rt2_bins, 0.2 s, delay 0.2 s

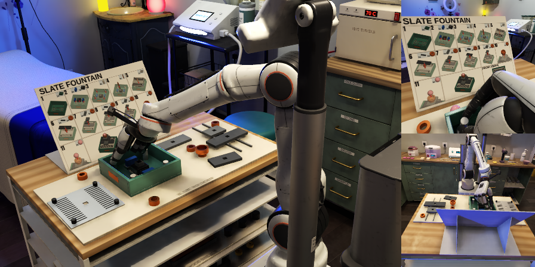R 678 122 69, 41 40 -82, 74 -67 5, 4, tips 22 49 177, 22 84 178, 9 64 89, -14 61 79, -31 59 72. Base. Camera -448 727 740, 68 -59 -43, -67 -74 -5

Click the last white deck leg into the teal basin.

0 129 128 128 128 128 128 255 128 128 128 128 128 128 128 128 128 128 128 128 128 128 128 128 128 128
